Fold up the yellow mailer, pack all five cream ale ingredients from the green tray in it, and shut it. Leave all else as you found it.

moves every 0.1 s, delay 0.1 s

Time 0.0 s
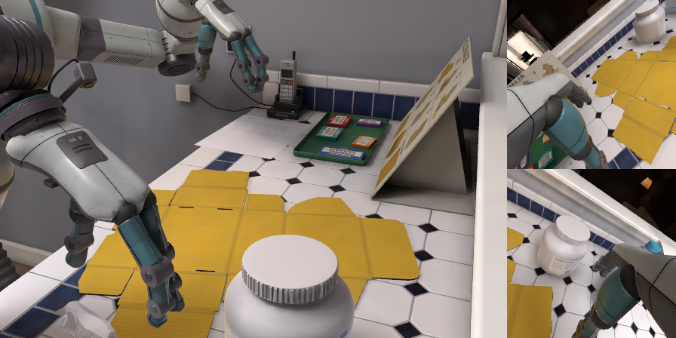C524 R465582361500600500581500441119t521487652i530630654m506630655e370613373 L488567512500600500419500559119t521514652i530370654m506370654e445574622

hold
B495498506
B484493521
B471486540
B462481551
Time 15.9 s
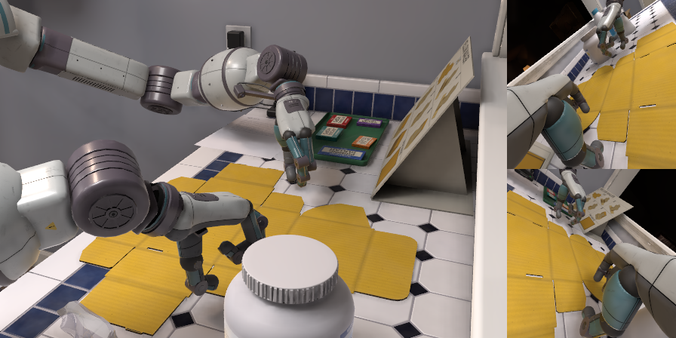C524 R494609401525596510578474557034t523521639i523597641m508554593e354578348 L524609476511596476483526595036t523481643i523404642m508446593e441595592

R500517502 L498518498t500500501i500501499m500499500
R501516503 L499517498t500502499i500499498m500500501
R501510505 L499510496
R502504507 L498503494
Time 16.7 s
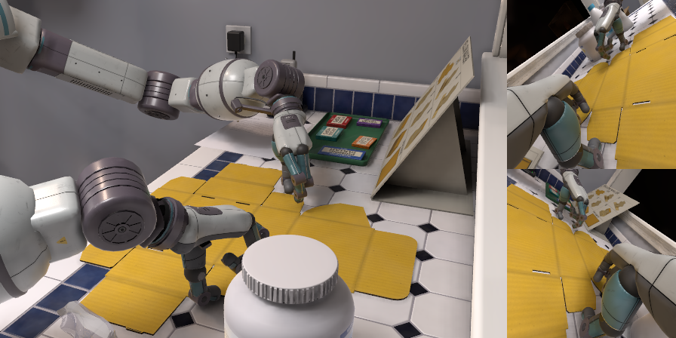C524 R495615404525596509578475557036t522519640i523596641m508554593e355581350 L522615473511596476483525595036t522481640i523404641m508446593e440598590

R502488505 L499488495
R502483507t502502500 L498483494t503498499
R502482509t503503500 L497481492
R504482511t504504499e507490501 L495482490t504496498
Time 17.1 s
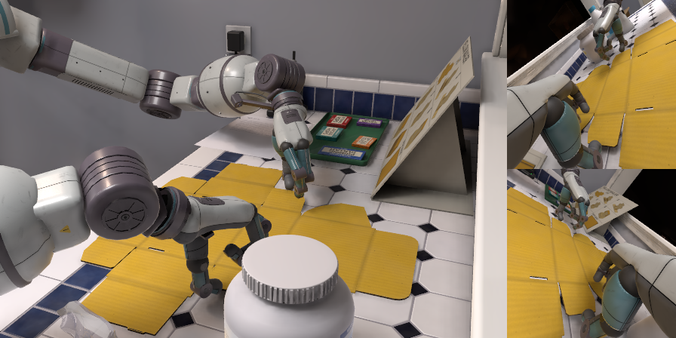C524 R496610406525596509578475557038t520517641i523596641m508554593e357579350 L522609471512596476483525595038t520483641i523404641m508446593e442596589

R505484514t506505498 L494484487t505496498
R506487516 L494486484t506496498
R507491518t507505498 L494491482t506496499
R508493518t504503498 L495494482t503499500
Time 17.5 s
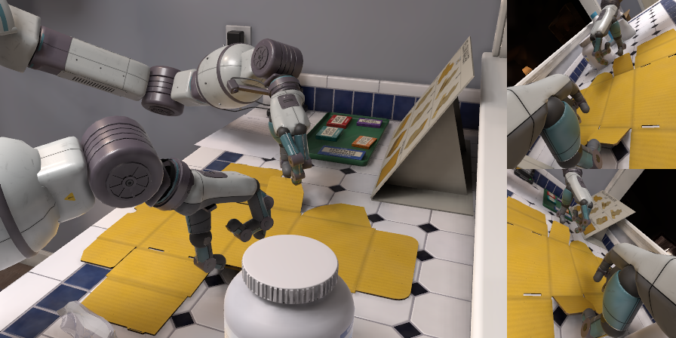C524 R497604412524597509578475558033t525522640i523596641m508554593e361576352 L519603466511597476483525595034t525479639i523404641m508446593e444594585

R508491517500501500500t501501499 L495492483500498500500t499501501
R506493517499503501500t498498501 L493493483502497500500t498502501
R507497517498507502500t497497501 L494497483503494500500
R509501517498511502500 L495501482503490501500t499500500
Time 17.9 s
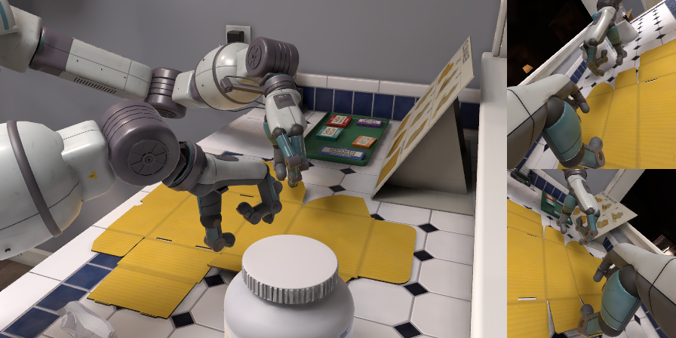C524 R500601418524597508580476555034t525521639i523596641m508554593e366574354 L517601460512597479480523595035t524480640i523404641m508446593e446594581

R510507516498514503500e513494508 L496507482503486501500t499500500
R509510515498516503500 L497509484503483501500
R507512511498518503500 L498512487503482501500
R505514509499518502500 L498514489502482500500e500505492
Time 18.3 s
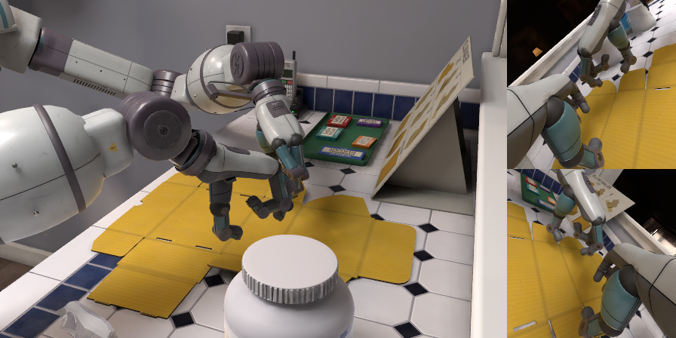C524 R504604424520598501591481537035t524520639i523596641m508554593e372573359 L516604453513598486459518589035t523480640i523404641m508446593e447595576

R505516507499516501500 L499516492502484500500
R504517505499513501500 L499516494502487500500
R502516504499509501500 L499516496501492500500
R501514502499505500500 L499514498500495500500
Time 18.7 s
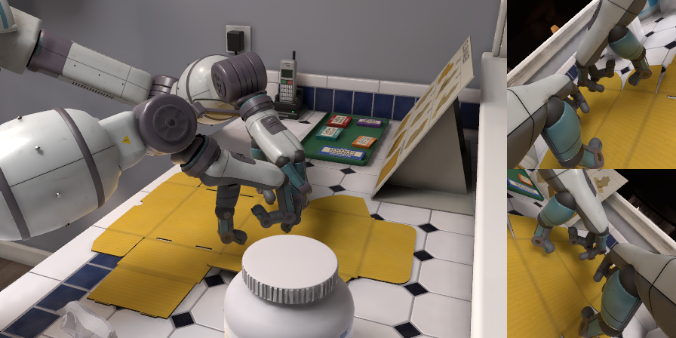C524 R506611426517599496597484517035t524520639i523596641m508554593e375577363 L515611450515599492441516579035t523480640i523404641m508446593e446598573

R500508501 L500507499
R499500499500499500500 L500500501501501500500
R497487494500492503500 L502488506502509502500
R495478488501485504500e497478489 L504478511502515503500
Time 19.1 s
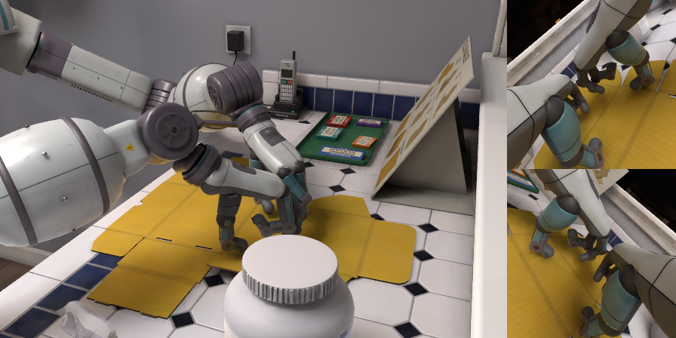C524 R505612426515599496597486519035t524520639i523596641m508554593e375576362 L515612450513599493443514581035t523480640i523404641m508446593e447598573

R492475483501482502500 L505475518500518502500
R487480478501482500500 L505480524499518501500
R482485472502483497500 L507485532497517499500
R478489466503485495500 L506489539494515498500
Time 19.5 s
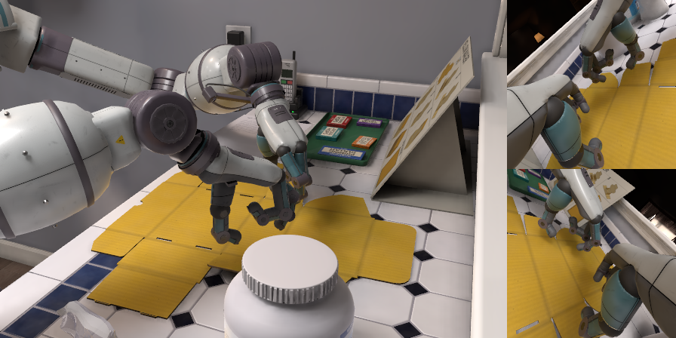C524 R501604419515599500591486540035t524520639i523596641m508554593e368570355 L517604458511599490462514591035t523480640i523404641m508446593e448591580

R469495462504487493500 L502495548492512497500
R462498462504490493500e448509471 L497498554492510497500
R456503464503493495500e446507472 L491503556495507498500
R454507467502496498500e448504476 L487508555497504500500
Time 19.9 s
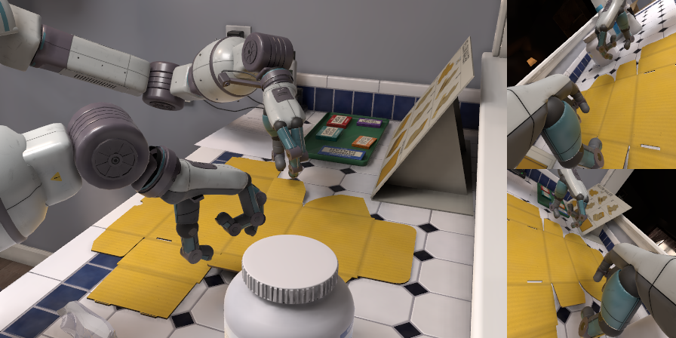C524 R486602403525596507580475554035t523520639i523596641m508554593e348574344 L517602481513596477479525595035t523480640i523404641m508446593e439591600

R453512469501497500500e449503480 L486512555499502501500
R454512469e449500482 L487512554500502501500
R454513469501498501500e449499484 L486513554
R458512472 L486512549500502501500
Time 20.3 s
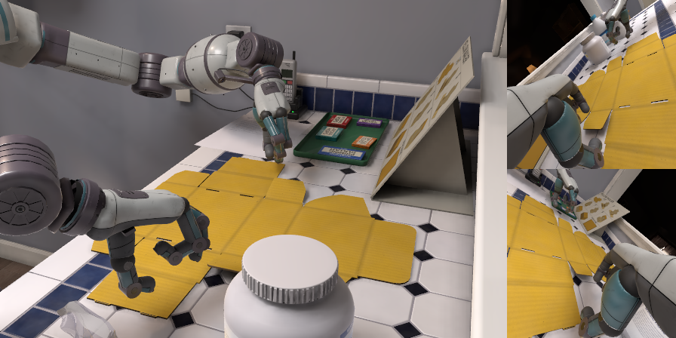C524 R469606391526596508578474556035t523520639i523596641m508554593e326574336 L512606500513596476482526595035t523480640i523404641m508446593e426587619

R474507483 L491506530
L497502510
R500502499
hold
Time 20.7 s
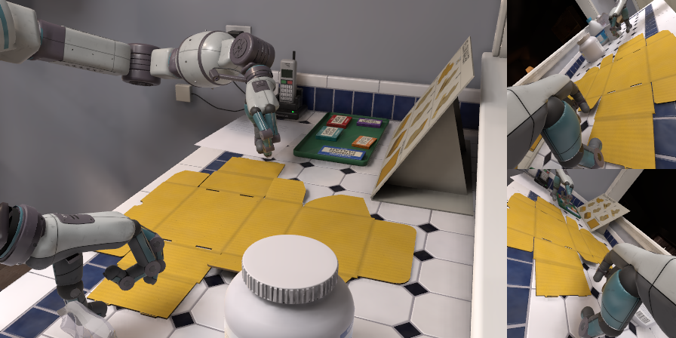C524 R459608386525596510578474557035t523520639i523596641m508554593e319574334 L509608511512596475483526595035t523480640i523404641m508446593e422584625

L500501500
hold
L498500501
R499499500 L499501501
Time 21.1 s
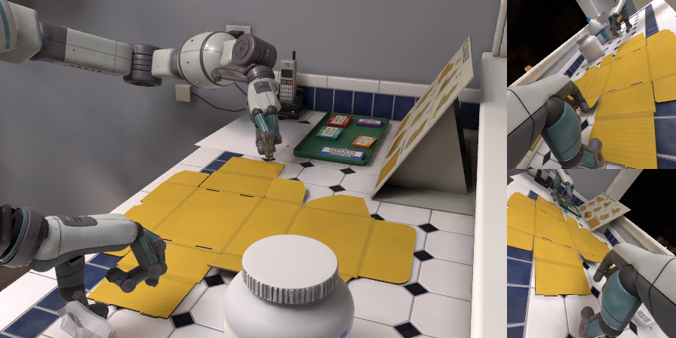C524 R459608386525596510578474557035t523520639i523596641m508554593e319574334 L509608511512596476483526595035t523480640i523404641m508446593e422584625

hold
hold
hold
R501478500 L500482500
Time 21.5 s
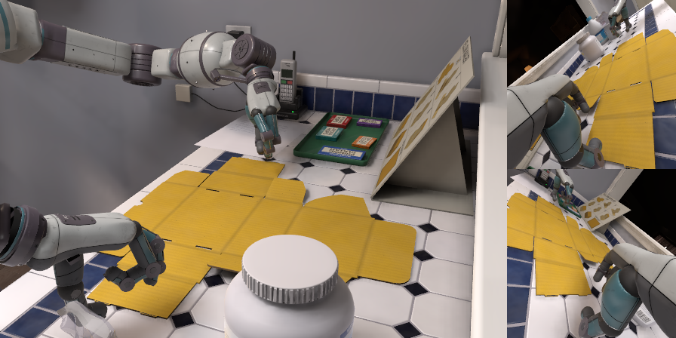C524 R459608386525596510578474557035t523520639i523596641m508554593e318574334 L509608511511596476483526595035t523480640i523404641m508446593e421584625

R505458502 L501466498
R517458511 L506461491
R530474521500499501500e539492508 L511470482
R541487526e547495512 L519481472500499501500
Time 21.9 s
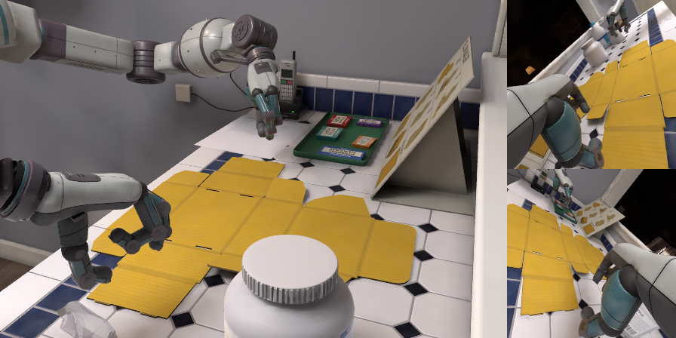C524 R468592392525596510578474558035t523520639i523596641m508554593e328570336 L512593506512596476483526595035t523480640i523404641m508446593e427582621

R545493528500499500500e548498516 L524491467
R545498529e548502519 L524497465500499500500
R545496529e547500521 L523496466500499499500
R543504528499500499500 L520507469
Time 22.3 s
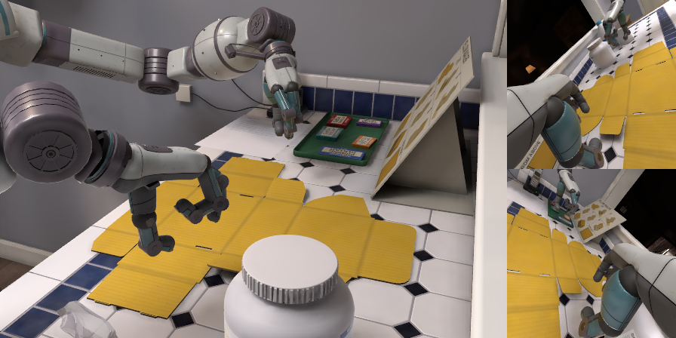C524 R485591402524597511577475558035t523520639i523596641m508554593e349569343 L520592493511597476482526595035t523480640i523404641m508446593e438586605

R539512526 L517518475500499499500
R526531517500500499500 L510533485
R511542507 L504537494e493513500
R501533501 L499526500
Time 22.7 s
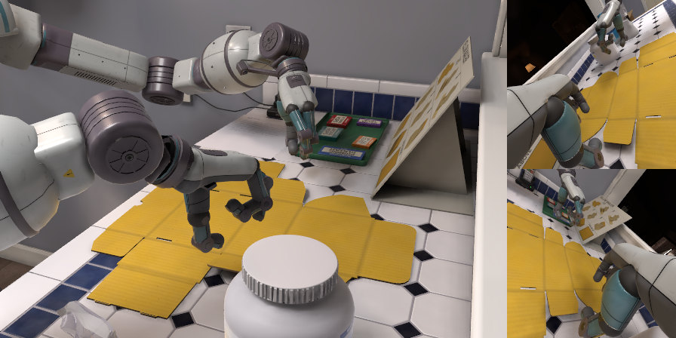C524 R497602409524597510577475559035t523520639i523596641m508554593e360575350 L525603486511597476481525595035t523480640i523404641m508446593e440591598

hold
L499500501
hold
hold
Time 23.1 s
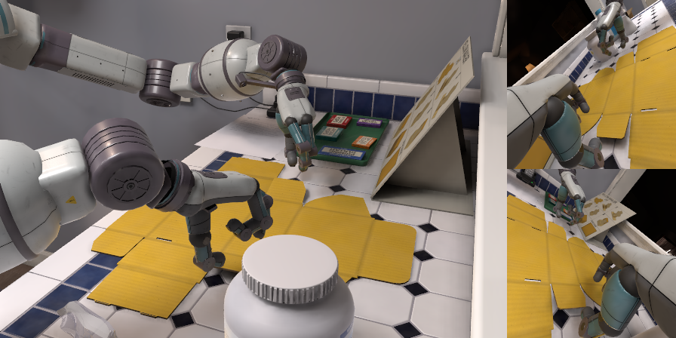C524 R496605409525596510577474558035t523520639i523596641m508554593e359576351 L525605486512596476481526595035t523480640i523404641m508446593e439591598

hold
R501501499 L501500499
R501502499 L502500499
hold
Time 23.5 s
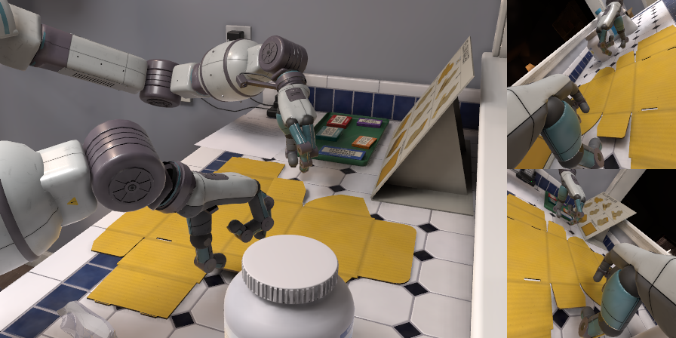C524 R497605409525596510577474558035t523520639i523596641m508554593e359576351 L525605486512596476481526595035t523480640i523404641m508446593e439591598

R501501500
hold
hold
R500506501 L500506499
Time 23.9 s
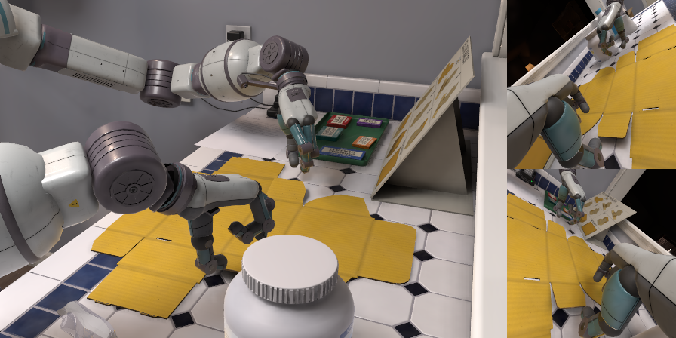C524 R497606409525596510577474558035t523520639i523596641m508554593e359576351 L526605486512596476481526595035t523480640i523404641m508446593e440591598

R500512502 L499512498
R501516503e500504501 L499516498
R502514504 L500514498
R502508505 L499509496
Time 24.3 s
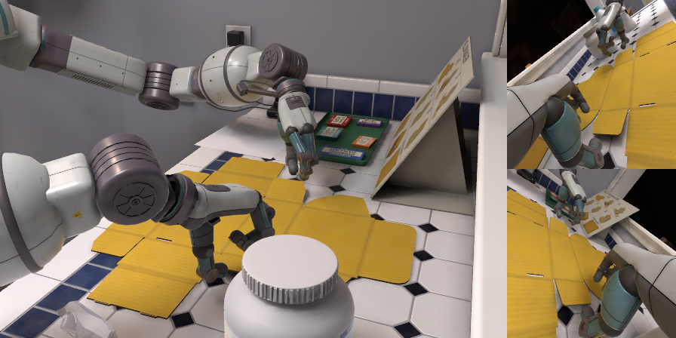C524 R497612410525596510577474558035t523520639i523596641m508554593e359578351 L525612485512596476481526595035t523480640i523404641m508446593e439594597

R502503507 L497503493
R502501508 L496500492
R502500508 L496499492
R503495508 L497494492
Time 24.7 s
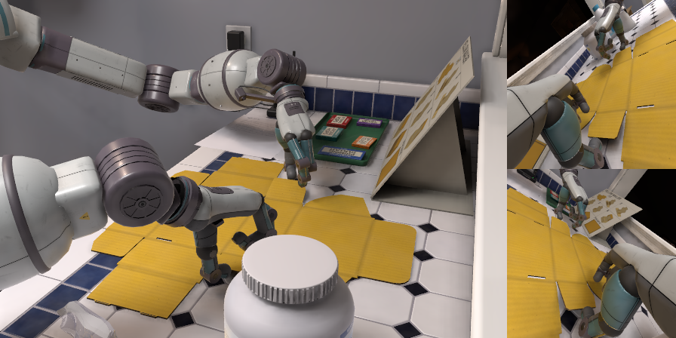C524 R498612413525596510577474558036t523519639i523596641m508554593e361579353 L524612481512596476481526595035t523481640i523404641m508446593e439595596

R503488509t499500500 L497488491
R503485511 L496486490
R504486512 L496486488
R505488513t502502500 L496488487t502499499
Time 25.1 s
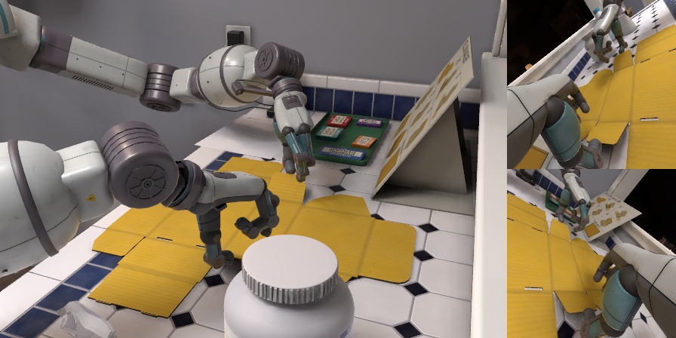C524 R499606417525596510577474559036t521519640i523596641m508554593e364577354 L523606478512596476481526595036t522481640i523404641m508446593e441593594

R506489514 L496490485t502498499
R507492516t503502500 L495492484
R508494517500500500500 L494494482500499500500t502498500
R508498517499502501500t503500501e512493507 L495498481501497500500t502499500
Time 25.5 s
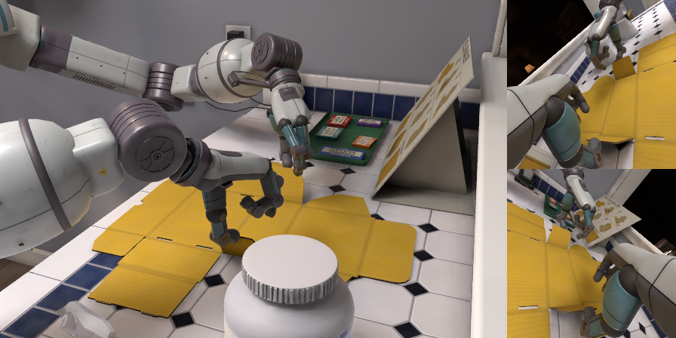C524 R502601423524596510577475559034t522521639i523596641m508554593e368574356 L520601472512597477481525595034t522479639i523404641m508446593e443592590

R509500518499505502500t503500501 L495501480502495501500
R509502517499508502500 L496503481502492501500t502501501
R508503517498511502500t501500500 L496503482502489501500
R507506515498514502500 L496506484503486500500
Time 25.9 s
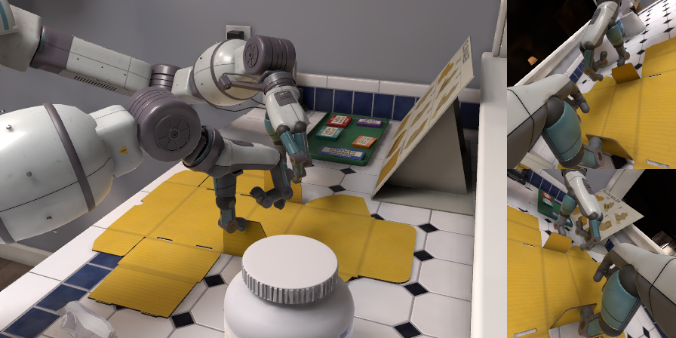C524 R505602430521598505584479551035t524520640i523596641m508554593e374572360 L519602465513597482470521593035t524480640i523404641m508446593e445592586

R507509513498517502500 L497509486503484501500
R507513510498518502500 L498512488502483501500
R506515508499517502500 L500515490502483501500e500506492
R505517506499514502500t499500500 L500516492502485500500t500499500e500506493
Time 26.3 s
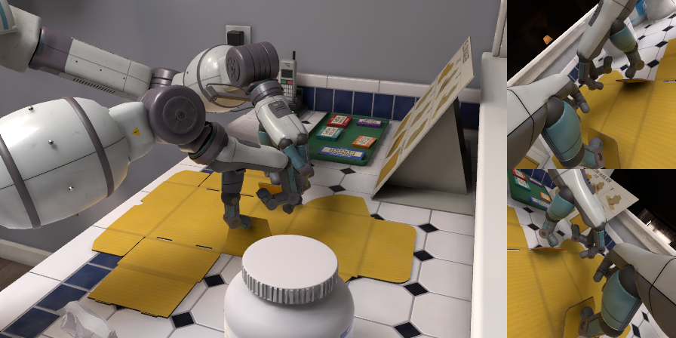C524 R508607434518598499594483529035t524520640i523596641m508554593e378574365 L518607460514598489448517584035t524480640i523404641m508446593e445595582

R503517504499512501500e507505509 L499516494502488500500t499500500
R502515503499508500500 L498516496501492500500
R501512502499505500500 L499513498500495500500
R500509501 L500508499
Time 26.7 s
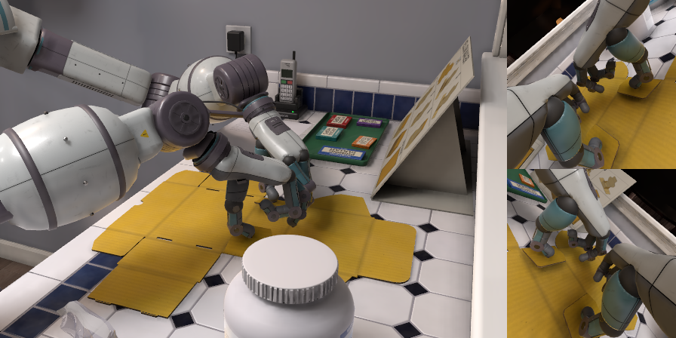C524 R509613435516599496597484517035t523520640i523596641m508554593e380576367 L517613458515599492437515576034t523480640i523404641m508446593e444598580

R500502499500500500500 L501501500500501500500
R498490495500493502500 L502489505501508501500
R496479489501485504500 L504479511502514503500
R493475483501482502500t500500499 L505475518501518502500
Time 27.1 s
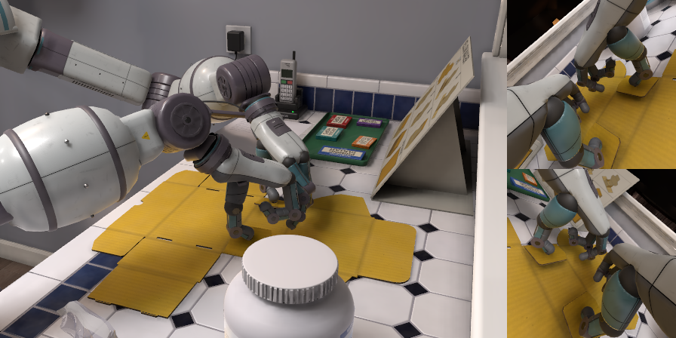C524 R508608432514599498595488530035t523520640i523596641m508554593e380573366 L518608461512599492448513584035t523480640i523404641m508446593e446594581

R489478479501482500500 L504480524499519501500
R484485473502483497500t499500500 L505485532497517499500
R479488466503485495500t500500501e468502473 L505489539495515498500
R471494462504487493500e457507468 L501494547493513497500
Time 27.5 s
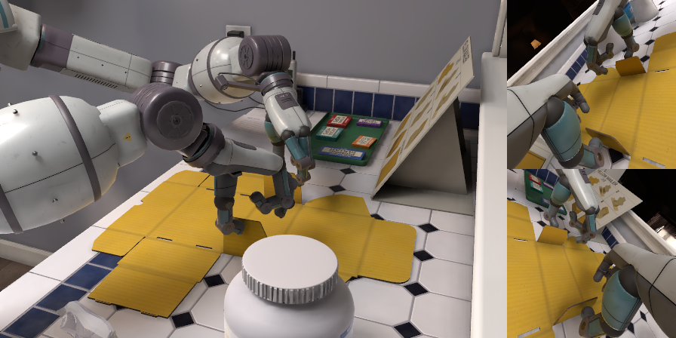C524 R500602421519598504585482550035t523520640i523596641m508554593e370571357 L520602475512598485470518594035t523480640i523404641m508446593e444590590

R464497462505489492500e450510468 L496498552492510497500
R458503463504493495500 L491504555494507498500
R455506466502496498500 L487507554497504499500
R454511468501497500500 L485511554499502501500
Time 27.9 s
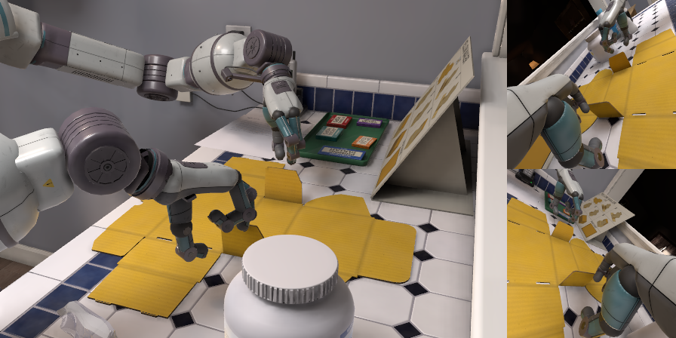C524 R483604406526596509578474557035t523520640i523596641m508554593e349575344 L517604497514596477479526594035t523480640i523404641m508446593e433588610

R454512469 L485512554500502501500
R453513469500498501500e450498481 L485512554500502501500
R456512471500498501500e452495483 L485510551
R472507481 L490506533500501501500
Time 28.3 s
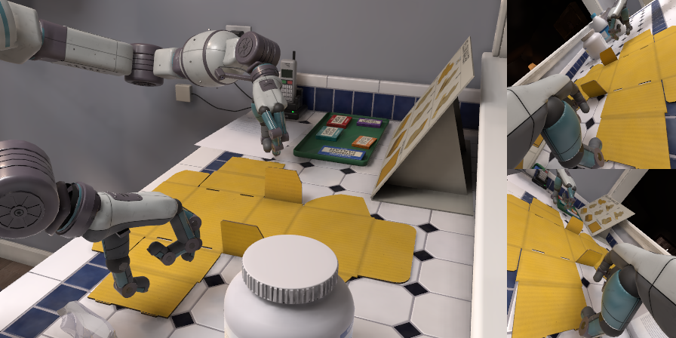C524 R464609394526596510577474558035t523520640i523596641m508554593e327575337 L511608518513596476480526594035t523480640i523404641m508446593e420582628

hold
hold
hold
hold
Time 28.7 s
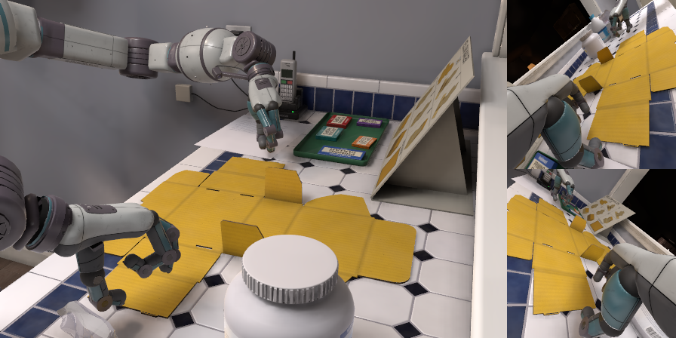C524 R464609394525596510577474559035t523520640i523596641m508554593e325575336 L511609519512596476481526595035t523480640i523404641m508446593e418580630

hold
R498498500 L498498501
R498498500 L498499502
hold
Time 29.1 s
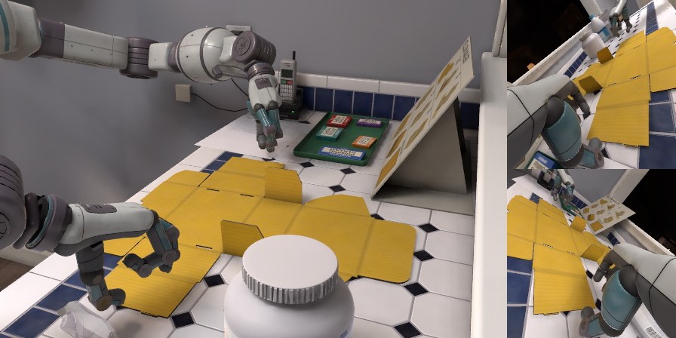C524 R463608394525596510577474559035t523520640i523596641m508554593e324574336 L510608520512596476481526595035t523480640i523404641m508446593e418580630

hold
hold
R500507502 L499507499
R500514503 L499514498e499502500
R501519503 L500519498
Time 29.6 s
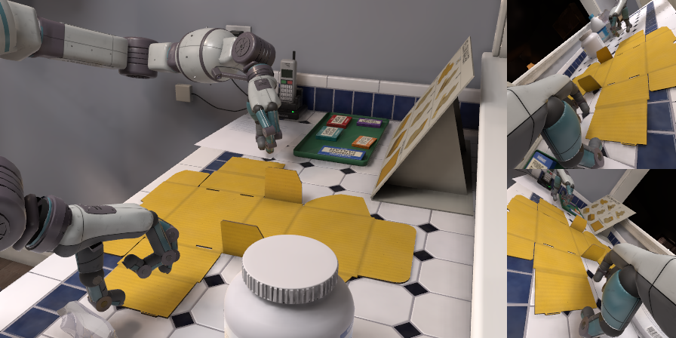C524 R463611395525596510577474559035t523520640i523596641m508554593e324576336 L509611519512596476481526595035t523480640i523404641m508446593e418580631

R502517503 L501516499
R502511505 L499511496
R502503507 L498504494
R502501508t500499500 L497502493
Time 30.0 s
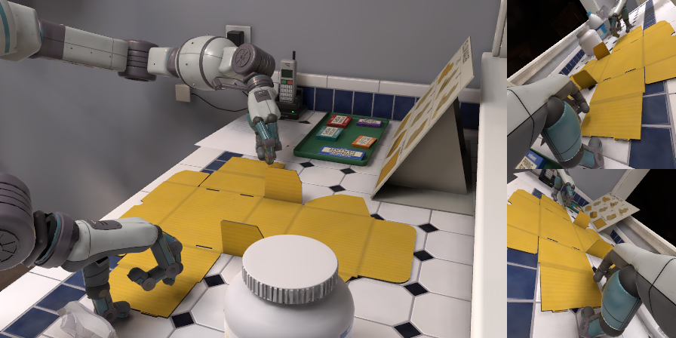C524 R464615397525596510577474559034t523521640i523596641m508554593e325578337 L509615518512596476481526595034t523480639i523404641m508446593e418582630

R502501507 L497501493
R502498504 L498498495
R502494503 L499494496
R502489504t502501500 L499489496
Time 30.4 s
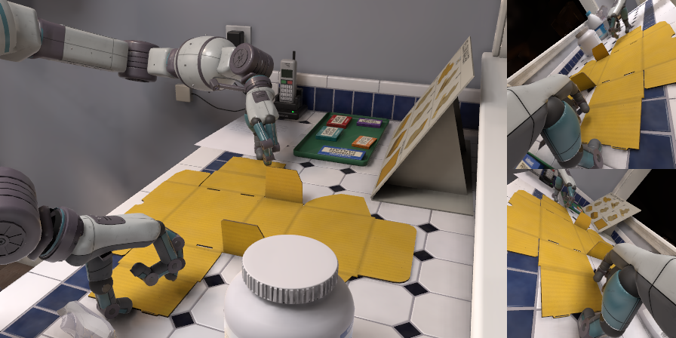C524 R464615398525596510577475559037t521518640i523596641m508554593e327578337 L509615516512596476481526595036t521482640i523404641m508446593e418582629

R501484505 L498484495
R502481507t503502499 L497482493t503498499
R503480509t504503498 L496481491t504497499
R504481511e509491500 L496482489
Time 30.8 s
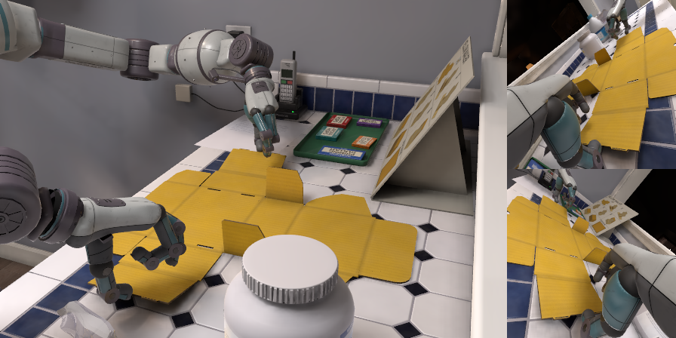C524 R465606400525596509577475559037t521518640i523596641m508554593e328575337 L508606514512596476481526595037t521482641i523404641m508446593e420581629

R505483514t505504498 L495484487t505497498
R506486516t505504498 L494485484t505496498
R507488518 L494487483t506497498
R508491520t506504499 L494490482
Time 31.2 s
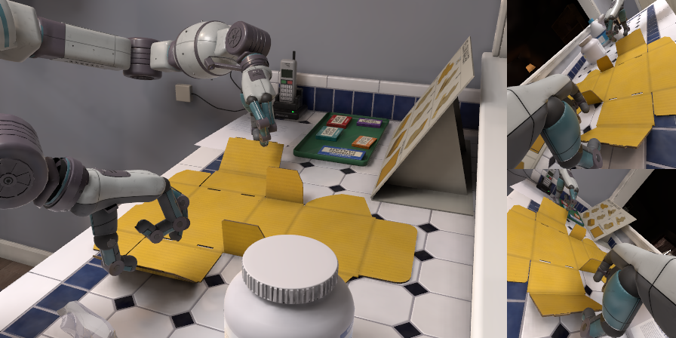C524 R466600404524597509577475559034t522520639i523596641m508554593e333572337 L506600509512596477481525595034t522479639i523404641m508446593e423580626

R508494521t505502500 L493493481t505499500
R508497522 L493495480t505500501
R507499521 L493496480t503501501
R507501521t503498502 L493497480e507502492
